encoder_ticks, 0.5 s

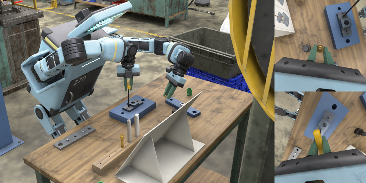R joints 154 13 -108 106 -59 74 132, 408 -4 163, 0 0 -100, 75 66 0, 15. L joints 119 27 -83 70 115 -90 -76, 575 109 119, -24 -41 -88, -87 50 0, 22. Torso joints 381. Base. Camera 1330 -1248 940, -51 73 -46, 82 57 -1
3795,2195,821,3252,1379,2887,3548,15,3407,2358,1101,2843,3361,1023,1186,22,381,0,0,2048

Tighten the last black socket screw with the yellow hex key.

3773,2203,857,3247,1362,2924,3399,0,3407,2358,1101,2843,3362,1022,1186,0,380,0,0,2048
